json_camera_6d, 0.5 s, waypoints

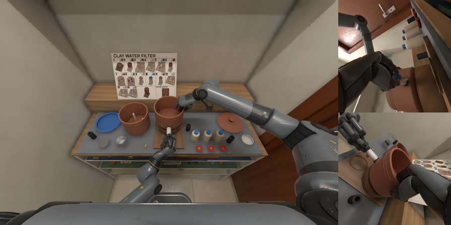R 88 -19 695, 0 42 91, -100 0 0, 3, tips 17 37 123, 24 56 124, 6 57 124, -14 60 121. L -3 141 643, 4 -75 66, -90 25 34, 11, tips 16 -32 123, 25 -60 124, 6 -58 124, -14 -43 56. Base. Head 0 50. Camera 710, 0 -64 -77
{"right": {"position": [0.088, -0.019, 0.695], "rotation": [0.003, 0.906, -0.423, -1.000, 0.001, -0.003], "gripper": 0.003, "thumb": [0.017, 0.037, 0.123], "index": [0.024, 0.056, 0.124], "middle": [0.006, 0.057, 0.124], "ring": [-0.014, 0.060, 0.121]}, "left": {"position": [-0.003, 0.141, 0.643], "rotation": [0.426, 0.606, 0.671, -0.904, 0.255, 0.343], "gripper": 0.011, "thumb": [0.016, -0.032, 0.123], "index": [0.025, -0.060, 0.124], "middle": [0.006, -0.058, 0.124], "ring": [-0.014, -0.043, 0.056]}, "base": [0.000, 0.000, 0.000], "head": [0.000, 0.873]}

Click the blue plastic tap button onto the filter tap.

{"right": {"position": [0.088, -0.018, 0.695], "rotation": [0.001, 0.904, -0.427, -1.000, 0.000, -0.003], "gripper": 0.000, "thumb": [0.021, 0.059, 0.114], "index": [0.023, 0.043, 0.119], "middle": [0.006, 0.050, 0.121], "ring": [-0.014, 0.056, 0.119]}, "left": {"position": [-0.003, 0.143, 0.642], "rotation": [0.425, 0.599, 0.678, -0.905, 0.263, 0.335], "gripper": 0.000, "thumb": [0.020, -0.057, 0.114], "index": [0.024, -0.049, 0.120], "middle": [0.006, -0.046, 0.119], "ring": [-0.013, -0.043, 0.057]}, "base": [0.000, 0.000, 0.000], "head": [0.003, 0.872]}
